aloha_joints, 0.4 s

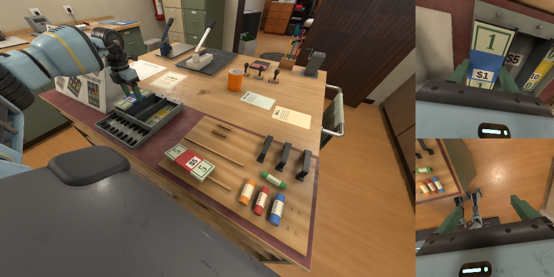R joints 26 127 37 126 137 -90 49, 322 -288 257, 0 0 -100, 0 -100 0, 110. L joints 134 75 -103 73 -87 92 -2, 485 609 60, 0 0 -100, 1 -100 0, 65. Torso joints 380. Base. Head 32 49. Camera 190 41 400, 56 35 -75, 52 -85 0
[2.340, 1.315, -1.804, 1.278, -1.511, 1.610, -0.038, 0.59, 0.447, 2.216, 0.638, 2.191, 2.399, -1.570, 0.858, 1.00, 0.380, 0.000, 0.000, 0.000, 0.551, 0.850]

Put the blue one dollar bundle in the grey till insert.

[2.340, 1.315, -1.804, 1.278, -1.512, 1.611, -0.038, 0.71, 0.447, 2.216, 0.638, 2.191, 2.399, -1.570, 0.858, 1.00, 0.380, 0.000, 0.000, 0.000, 0.549, 0.850]
